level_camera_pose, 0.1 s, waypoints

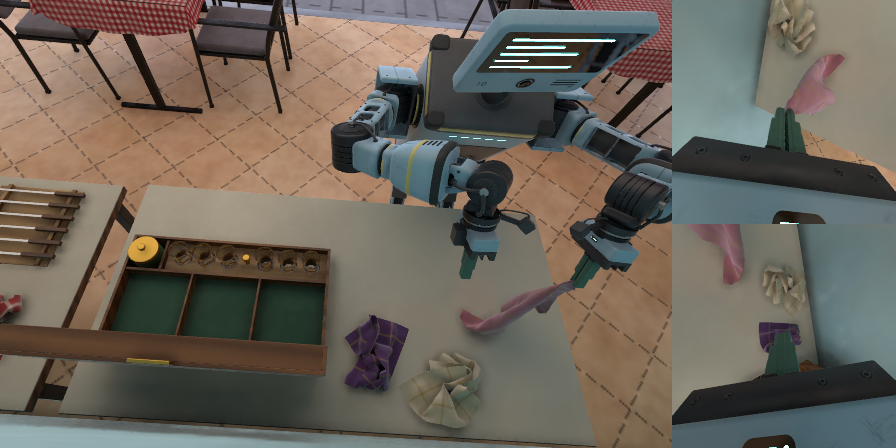R 320 684 288, 4 88 -47, -6 -47 -88, 0. L 565 684 274, -9 88 -47, 2 47 88, 2. Base. Camera 1022, 5 86 50, 100 -6 0
R580671322504588453494453412000 L641671318491588453502547588002 B500500500

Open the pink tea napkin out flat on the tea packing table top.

R580671322503588452493453412000 L641671319492588454501546589000
